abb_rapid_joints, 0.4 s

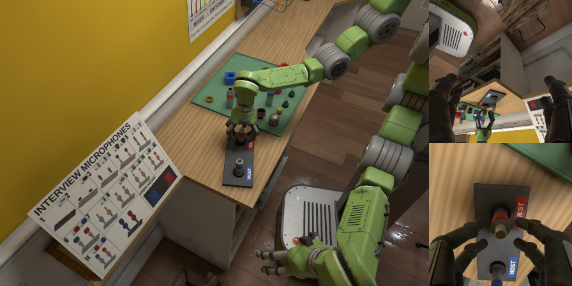R joints -30 10 26 57 142 114 -17, 483 39 73, 0 0 -100, -99 -17 0, 42, tips 18 -29 146, 18 29 146, -18 28 146, -18 -29 146. L joints 69 -7 58 50 134 162 -101, 304 503 181, 26 -43 -87, 85 52 0, 126, tips 18 74 147, 18 -74 147, -18 -74 147, -18 74 147. Torso joints 835. Base. Camera 435 830 946, 12 -64 -76, -98 -20 0
T_ROB_R: MoveAbsJ [-30.4,10.1,26.1,57.5,142.1,114.4,-17.1], vmax, fine, tool0;
T_ROB_R: g_MoveTo 42.1;
T_ROB_R: Set_thumb [18.3,-28.7,146.5];
T_ROB_R: Set_index [18.4,29.4,146.4];
T_ROB_R: Set_middle [-18.4,28.5,146.4];
T_ROB_R: Set_ring [-18.4,-29.0,146.4];
T_ROB_L: MoveAbsJ [69.2,-7.1,58.2,50.0,134.2,162.2,-101.1], vmax, fine, tool0;
T_ROB_L: g_MoveTo 126.1;
T_ROB_L: Set_thumb [18.4,74.0,146.6];
T_ROB_L: Set_index [18.4,-74.1,146.5];
T_ROB_L: Set_middle [-18.4,-74.1,146.5];
T_ROB_L: Set_ring [-18.4,74.1,146.5];
Set_torso [835.0];
Set_base [0.0,0.0,0.0];

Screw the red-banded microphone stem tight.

T_ROB_R: MoveAbsJ [-30.3,4.9,31.7,57.1,142.1,114.6,-62.2], vmax, fine, tool0;
T_ROB_R: g_MoveTo 42.3;
T_ROB_R: Set_thumb [18.1,-29.5,146.3];
T_ROB_R: Set_index [18.4,29.3,146.4];
T_ROB_R: Set_middle [-18.4,28.2,146.1];
T_ROB_R: Set_ring [-18.4,-28.7,146.1];
Set_base [0.1,0.1,0.0];
